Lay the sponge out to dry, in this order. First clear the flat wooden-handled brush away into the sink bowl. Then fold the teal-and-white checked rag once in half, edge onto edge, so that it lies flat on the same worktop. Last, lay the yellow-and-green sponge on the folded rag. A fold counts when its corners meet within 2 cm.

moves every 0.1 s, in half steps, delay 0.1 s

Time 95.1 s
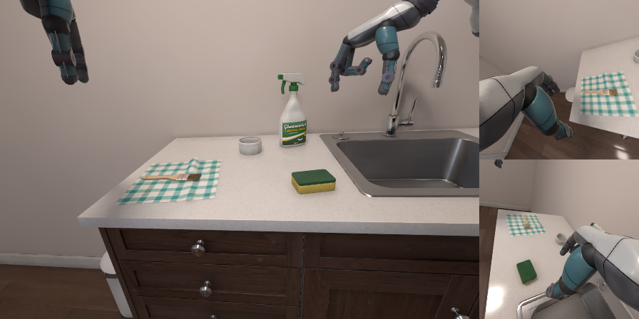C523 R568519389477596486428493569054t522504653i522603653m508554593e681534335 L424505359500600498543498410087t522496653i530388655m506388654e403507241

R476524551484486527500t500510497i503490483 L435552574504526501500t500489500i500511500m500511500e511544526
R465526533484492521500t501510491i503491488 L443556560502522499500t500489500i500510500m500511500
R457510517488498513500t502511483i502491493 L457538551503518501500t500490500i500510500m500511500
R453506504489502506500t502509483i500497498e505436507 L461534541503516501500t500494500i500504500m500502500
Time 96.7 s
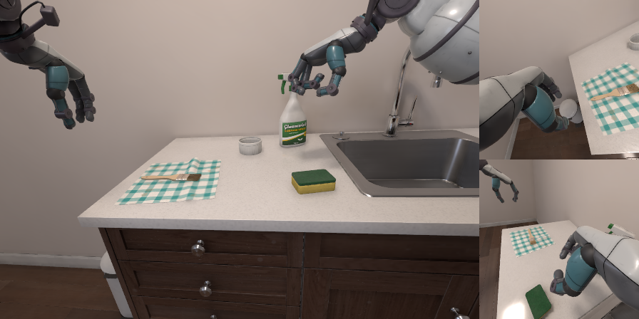C523 R539521393469592476437499577017t524532633i525584635m509554593e662539350 L399527388500600500508500400053t522478653i530406655m506405654e412516258

R402506494504526482500e382524567 L455542552500518500500
R393512497504528482500e368514565 L464536542500514500500
R389516499505528483500e370504558 L479516524503508501500
R390520501505530483500e367502551 L492504507
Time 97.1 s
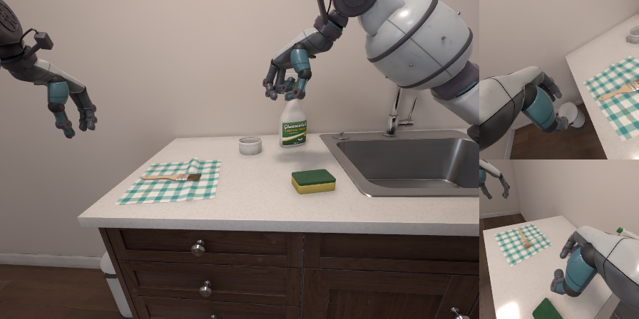C523 R520524393476595482451504587017t524532633i525585635m508554593e636542363 L392533395501600499499499400053t522478653i530406655m506405654e420514267

R391526504505528485500
R390532507505526485500
R391540509506526487500e392480525
R393544510506526487500e401472520 L501502502
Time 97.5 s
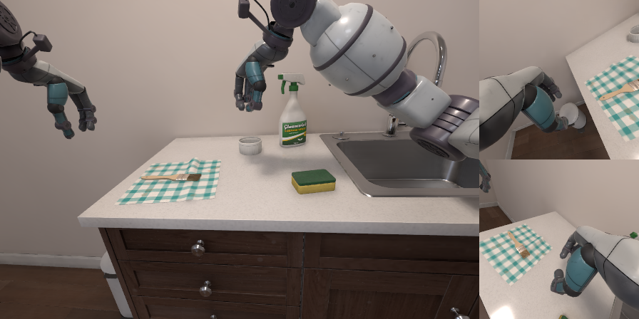C523 R498531395483598488470506595017t524532633i525585635m508554593e610541370 L392533395500600500499500400053t522478653i530406655m506405654e419514267

R398544511507524489500e401474514
R395546509507524489500e400470510
R397550509507526489500e398474504
R397554509505524490500e391482498
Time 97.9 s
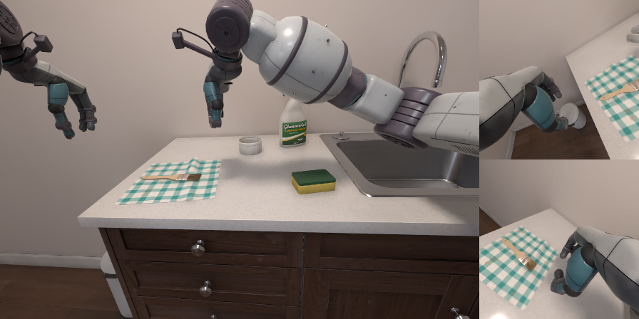C523 R477540397490599494488505599017t524532633i525585635m508554593e589535372 L392533395500600500499500400053t522478653i530406655m506405654e419514267

R399554508505522490500e391488492
R399556508506520492500e391494485
R403554507506518492500
R406554505506518492500
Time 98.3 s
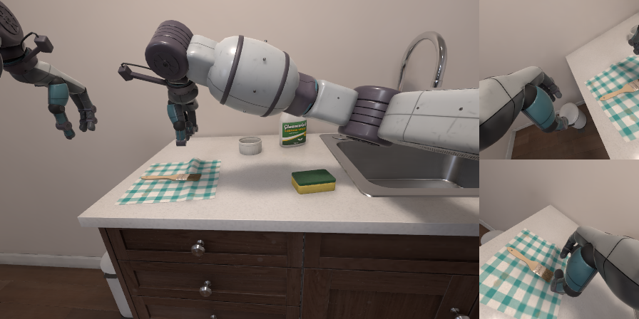C523 R454553399498600498505502600017t524532633i525585635m508554593e566533369 L392533395500600500499500400053t522478653i530406655m506405654e419514267

R422546506504516494500
R442536503505512496500
R468522505
L502498499
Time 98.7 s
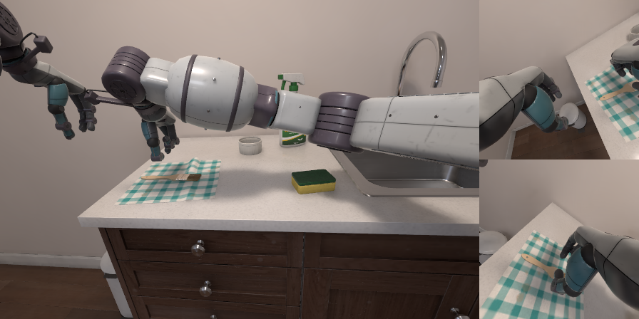C523 R443559400501600500512500599017t524532633i525585635m508554593e551534364 L392533395500600500499500400053t522478653i530406655m506405654e419514267

R501502502
hold
hold
R497518503
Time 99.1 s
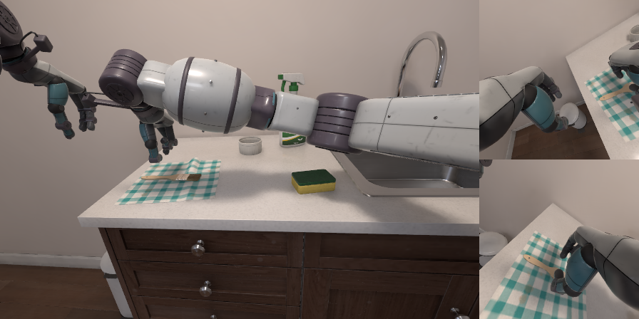C523 R443559400500600500512500599017t524532633i525585635m508554593e551534364 L392533395500600500499500400053t522478653i530406655m506405654e419514267

R496540508500502500500e501514497
R495560510e501522496
R494568513e502528495
R494562508
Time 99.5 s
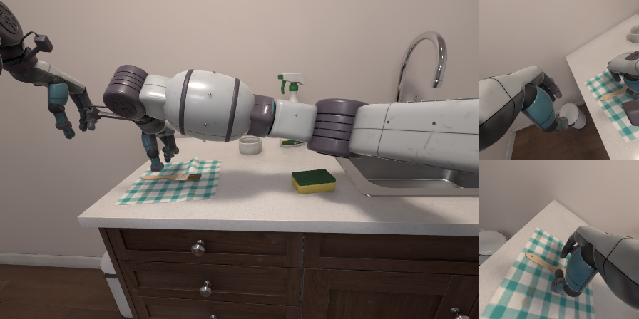C523 R442570402500600500513500599017t524532633i525585635m508554593e551539363 L392533395500600500499500400053t522478653i530406655m506405654e419514267

R498546505
R499534503
R501530502
R500522500
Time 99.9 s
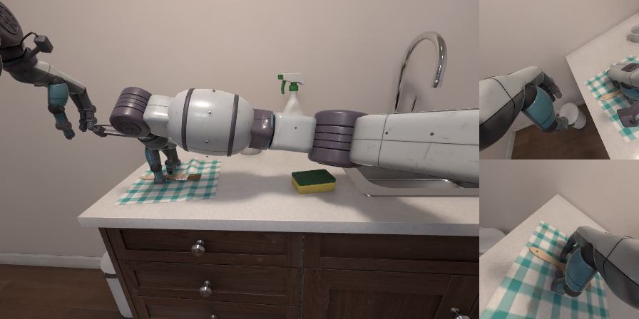C523 R442578403500600500513500599017t524532633i525585634m508554593e551543363 L392533395500600500499500400053t522478653i530406655m506405654e419514267

Ri500500501
hold
hold
R500504500i500500502
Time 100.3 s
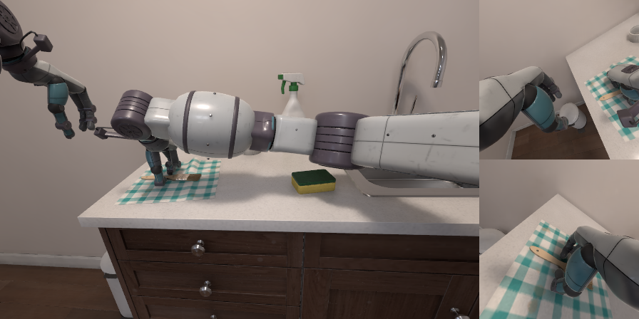C523 R442578403500600501513499599017t524532633i526585634m508554593e551543363 L392533395500600500499500400053t522478653i530406655m506405654e419514267

R500498500497500499500
R500498500t500499501
hold
hold
